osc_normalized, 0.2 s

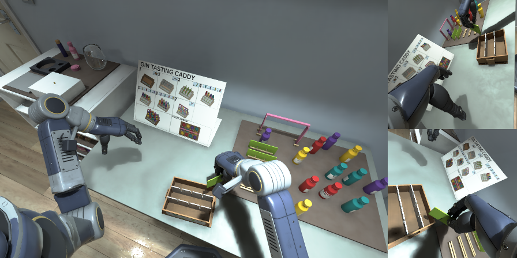R 382 -53 136, 1 2 -100, 85 52 2, 0, tips 15 40 124, 24 53 125, 6 53 125, -10 42 56, -22 42 51. L 427 300 183, 0 0 -100, -50 87 0, 96, tips 15 12 123, 21 -106 124, 4 -106 125, -13 -107 122, -28 -104 102. Base. Camera 108 10 710, 63 8 -78, 12 -99 0

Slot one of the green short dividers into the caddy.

[-0.058, 0.155, 0.000, 0.000, -0.013, 0.220, 1.00, 0.000, 0.000, 0.000, 0.000, 0.000, 0.000, 0.000, 0.000, 0.000, 0.000, 0.000, 0.000, 0.000, 0.000, 0.000, 0.000, 0.000, 0.000, 0.000, 0.000, 0.000, -1.00, 0.000, 0.000, 0.000, 0.000, 0.000, 0.000, 0.000, 0.000, 0.000, 0.000, 0.000, 0.000, 0.000, 0.000, 0.000, 0.000, 0.000, 0.000]
